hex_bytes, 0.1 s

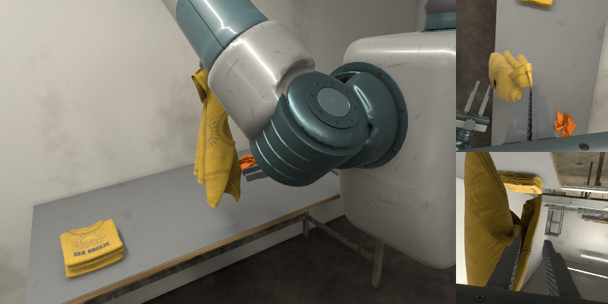R 32 422 935, -97 16 -19, 19 0 -98, 34. L -74 69 966, -21 95 22, -65 -31 70, 2. Base. Camera 665, -3 34 94, 100 8 0

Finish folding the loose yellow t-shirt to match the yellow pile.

7FF7F483F7E37BE804BC5800800800800800800FFF800800800
